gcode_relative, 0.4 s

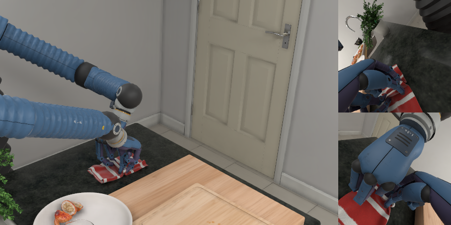R 673 -199 931, -9 6 -99, 70 71 -2, 0, tips 15 29 144, 25 44 143, 6 44 142, -9 35 58. L 624 -154 931, 10 -5 -99, 70 71 4, 1, tips 15 -31 144, 24 -48 142, 6 -47 143, -9 -36 57. Camera 818 -1485 1777, 0 90 -44, 100 2 3

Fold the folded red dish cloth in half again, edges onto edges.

T1 G91 G1 X0.5 Y0.4 Z13.5 A0.0 B0.0 C0.0 S0.0
T2 G91 G1 X0.0 Y0.1 Z13.7 A0.0 B0.0 C0.0 S0.0
